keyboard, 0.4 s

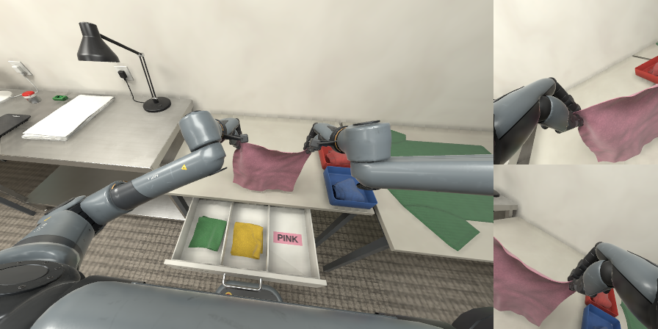R 203 387 394, -15 97 21, 10 -20 97, 0, tips 15 40 124, 24 49 125, 6 48 125, -14 43 57. L -29 389 419, 23 96 17, -10 20 -97, 0, tips 16 -39 124, 24 -50 125, 6 -48 125, -14 -43 56. Base. Head 6 50. Camera 1485, 0 77 64, 100 0 0

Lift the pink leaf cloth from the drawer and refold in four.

R> d2 f10 w1 i1 e1 l1 L> a2 f14 w3 i1
